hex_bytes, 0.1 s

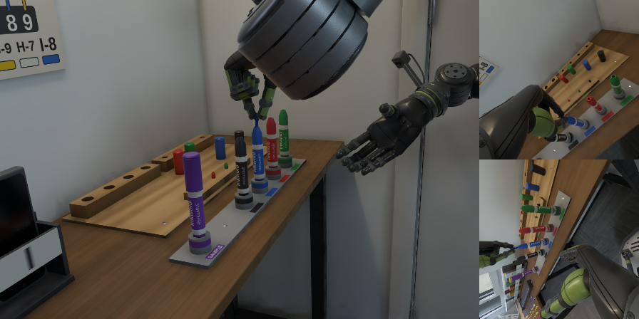R 199 205 743, -67 -8 -74, -49 79 37, 96, tips 15 -12 123, 21 106 124, 4 106 125, -13 107 122, -28 104 102. L 20 155 744, 0 100 -5, 85 -3 -53, 0, tips 16 -39 125, 16 -57 126, 7 -44 68, -10 -41 60, -21 -40 54. Camera 1045, -2 30 95, 100 6 0

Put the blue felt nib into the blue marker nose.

8008008008008008000008008008008008008008008008008008008008008008007FB7FF80A800800800FFF800800800800800800800800800800800800800800800
